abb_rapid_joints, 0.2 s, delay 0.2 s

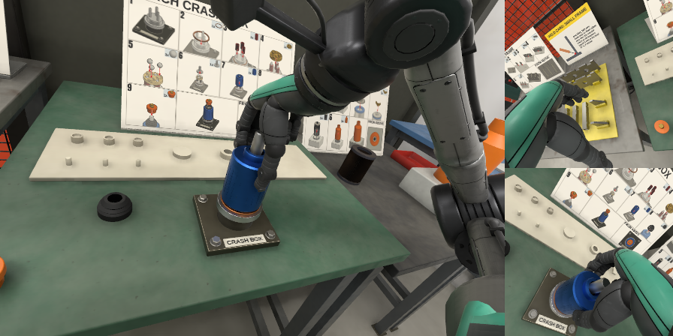R joints 106 76 -39 138 82 -114 73, 435 -272 109, 0 -1 -100, 93 -38 0, 53, tips 14 12 124, 24 81 125, 6 80 125, -10 43 56, -22 42 51. L joints 148 33 -64 99 92 -115 66, 468 83 285, 0 0 -100, -100 0 0, 96, tips 15 12 123, 21 -106 124, 4 -106 125, -13 -107 122, -28 -104 102. Torso joints 61. Base. Head -42 14. Camera 253 -63 269, 56 -65 -51, -61 -74 27
T_ROB_R: MoveAbsJ [105.5,76.1,-39.3,138.3,82.3,-113.9,73.2], vmax, fine, tool0;
T_ROB_R: g_MoveTo 52.9;
T_ROB_R: Set_thumb [14.1,12.2,124.2];
T_ROB_R: Set_index [23.6,80.7,125.5];
T_ROB_R: Set_middle [6.1,79.6,125.0];
T_ROB_R: Set_ring [-10.2,42.7,55.6];
T_ROB_R: Set_little [-22.0,42.0,50.8];
T_ROB_L: MoveAbsJ [148.3,33.1,-63.8,99.4,92.0,-114.8,66.2], vmax, fine, tool0;
T_ROB_L: g_MoveTo 96.0;
T_ROB_L: Set_thumb [15.0,12.0,123.1];
T_ROB_L: Set_index [21.1,-105.7,124.2];
T_ROB_L: Set_middle [4.0,-106.2,125.3];
T_ROB_L: Set_ring [-12.6,-106.9,121.5];
T_ROB_L: Set_little [-28.2,-104.4,102.2];
Set_torso [60.5];
Set_base [0.0,0.0,0.0];
Set_head [-42.0,13.9];

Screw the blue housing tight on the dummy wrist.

T_ROB_R: MoveAbsJ [105.5,76.0,-39.3,138.2,82.3,-113.8,73.2], vmax, fine, tool0;
T_ROB_R: g_MoveTo 57.0;
T_ROB_R: Set_thumb [13.4,9.8,124.3];
T_ROB_R: Set_index [23.6,83.3,125.5];
T_ROB_R: Set_middle [5.9,82.2,125.2];
T_ROB_R: Set_ring [-10.3,43.0,55.3];
T_ROB_R: Set_little [-21.6,42.0,50.8];
Set_base [-0.1,0.0,0.0];
